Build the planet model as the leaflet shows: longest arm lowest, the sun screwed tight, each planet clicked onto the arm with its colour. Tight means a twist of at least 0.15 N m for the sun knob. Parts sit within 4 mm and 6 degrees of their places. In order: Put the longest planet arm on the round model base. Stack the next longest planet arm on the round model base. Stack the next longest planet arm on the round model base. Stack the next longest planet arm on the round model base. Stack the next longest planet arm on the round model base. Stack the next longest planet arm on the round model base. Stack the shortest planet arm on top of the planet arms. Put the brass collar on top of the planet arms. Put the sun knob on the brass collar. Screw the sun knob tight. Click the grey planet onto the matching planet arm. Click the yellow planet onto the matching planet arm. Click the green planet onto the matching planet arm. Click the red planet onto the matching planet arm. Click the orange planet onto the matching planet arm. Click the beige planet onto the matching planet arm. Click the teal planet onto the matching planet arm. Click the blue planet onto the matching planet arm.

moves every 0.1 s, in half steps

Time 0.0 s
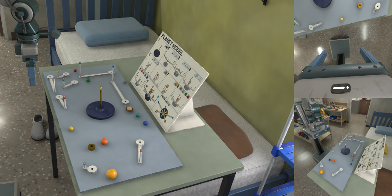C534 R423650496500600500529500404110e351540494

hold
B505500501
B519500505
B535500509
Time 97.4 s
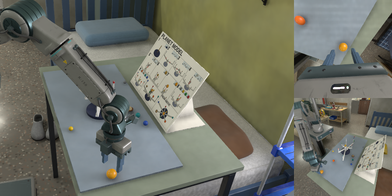C534 R497702447499600500581501441053e431588466

R500516500
R500508500
hold
hold
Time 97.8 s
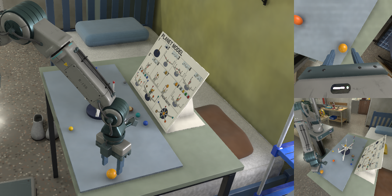C534 R497704447500600500581500441053e432589465

hold
R500506500
R500514500
R500526500
R498532499
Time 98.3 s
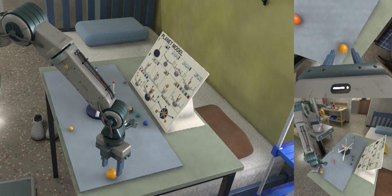C534 R497707447500600500581500441053e433591465

R498530499
R498520499
R500510500
hold
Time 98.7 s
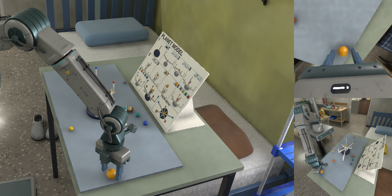C534 R497711447500600500581500441053e434594465

hold
R500500500500500500460
R500500500500500500460
R500500500500500500460
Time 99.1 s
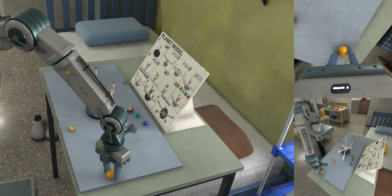C534 R497711447500600500581500441033e434594465

R500500500500500500490
R500500500500500500490
R500500500500500500490
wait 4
R500488500
R499476504500498500500
R495460517501490498500
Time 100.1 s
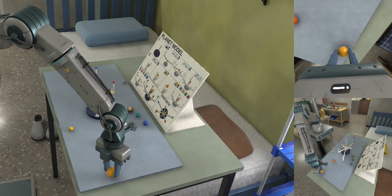C534 R497708447500600500581500442033e434592465

R491454537500478500500
R485452564500462500500
R478456592500448500500
R474454611500436500500
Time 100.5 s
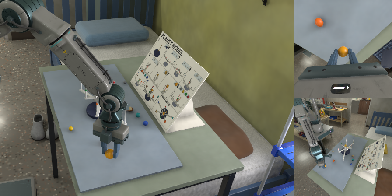C534 R494699462501600500595499468033e429582470

R473450617499430502500
R472448621501430502500
R472450621502430501500
R472450621502430501500
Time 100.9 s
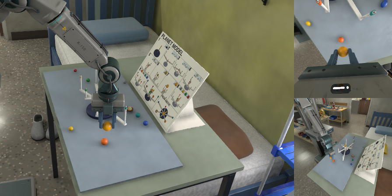C534 R488689487500600500598500518033e424572478

R472450621500428500500
R474450622500428500500
R474450622502430501500
R472450621501430502500
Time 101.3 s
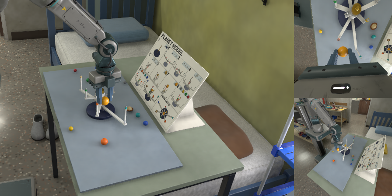C534 R482678512500600500577500563033e419565486

R473452617499430502500
R475454609500436500500
R479460598502444501500
R481472576502456501500
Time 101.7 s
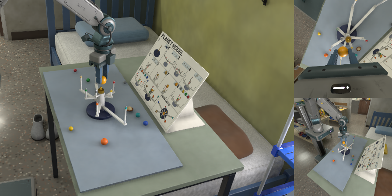C534 R477669533500600500543500590033e417562492

R488486555502468501500
R493502531500480500500
R498512514
R499514504500498500500
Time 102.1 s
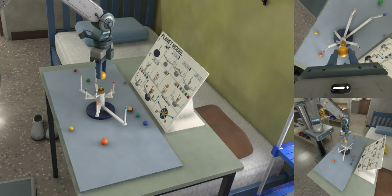C534 R476670539500600500532500595033e418562495

R499508502
hold
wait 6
R500508500
R501518498
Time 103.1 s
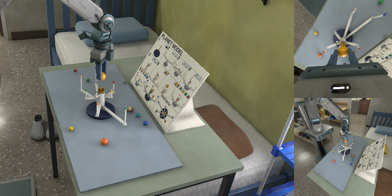C534 R476671539500600500532500595033e419563495

R501532498
R501540498
R500536500
R498526499
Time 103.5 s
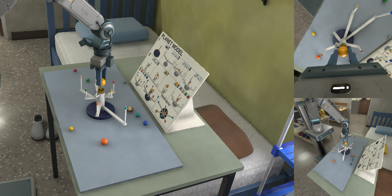C534 R476678539500600500532500595033e422566496

R500516500
R500512500
hold
hold
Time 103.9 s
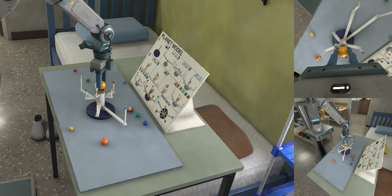C534 R476681539500600500532500595033e423567496

hold
R500502500
R500506500
R500508500
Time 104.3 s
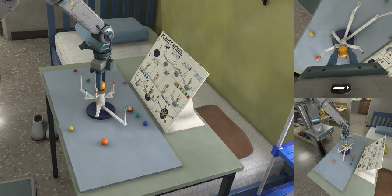C534 R476682539500600500532500595033e423567496

R500506500500504500500
R500504500500524500500
R500504500500550500500
R500504500500582500500
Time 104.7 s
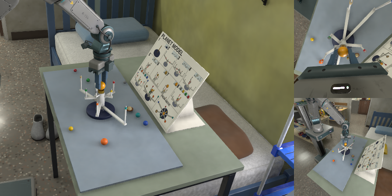C534 R476682539500600500553500585033e423567498

R500504500500606500500
R500504500500618500500
R500504500498622499500
R500504500498622499500
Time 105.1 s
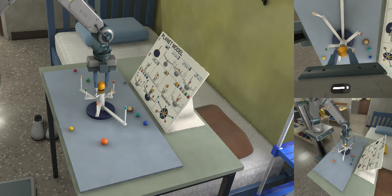C534 R476682539500600500598500519033e420564505

R500504500498622499500
R500504500500622500500
R500504500498622499500
R500504500498622499500
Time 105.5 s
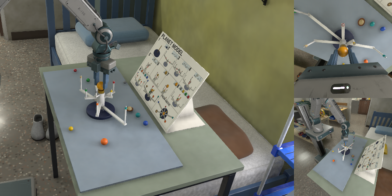C534 R476682539500600500579500439033e418563513

R500504500498622499500
R502504501498624499500
R502504501498624499500
R502504501498622499500
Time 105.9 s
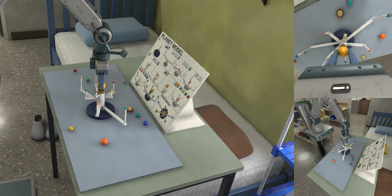C534 R476682539499600501506501400033e415563521

R502504499498622499500
R502504499498622499500
R502504499498622499500
R502504499498622499500
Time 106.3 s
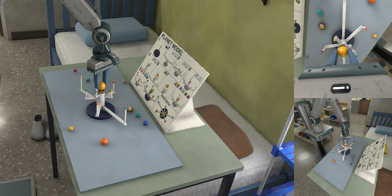C534 R476682540500600501429501430033e413563529

R502504499498622499500
R502504499498624501500
R502504499498624501500
R502502499498622501500
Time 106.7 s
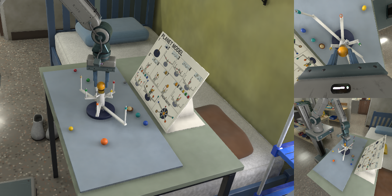C534 R476682540500600500400500508033e410565537

R502500499498614499500
R502500499500574500500
R502500499500532500500
hold
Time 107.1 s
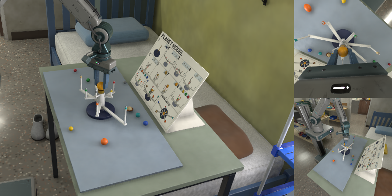C534 R476682540500600500413500550033e408567543

hold
R501498498500476500514
R501498498500448500511
R498500499500414500500
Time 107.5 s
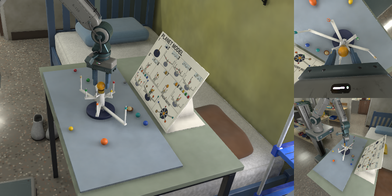C534 R476682539500600500404500528044e409566541

R498500499500392500500
R500500500500380500500
R500500500499378502500
R500500500499376502500
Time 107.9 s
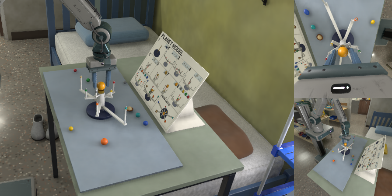C534 R476682539500600499415500447044e411564534

R500498500502378501500
R500500500502378501500
R500500500502378501500
R500500500500378500500
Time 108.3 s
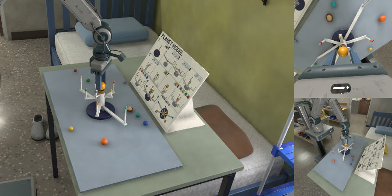C534 R476682540500600500486500401044e414563525

R501500498500378500500
R500500500500378500500
R500500500499378502500
R500500500499378502500
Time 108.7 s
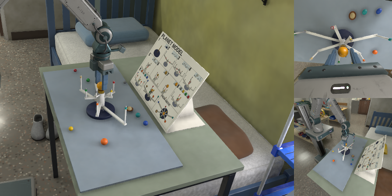C534 R476682539500600499567500425044e416562517

R500500500502376501500
R500500500502376501500
R500500500502378501500
R500500500500378500500
